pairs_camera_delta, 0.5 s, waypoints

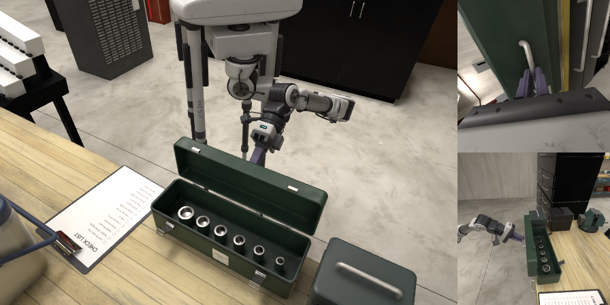R 59 48 758, -41 90 -13, 30 26 92, 10. Camera 703, 0 -75 -67

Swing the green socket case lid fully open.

position x=+8 y=+7 z=+22 rotation rx=-2.6 ry=-1.0 rz=+1.1 grip=-10
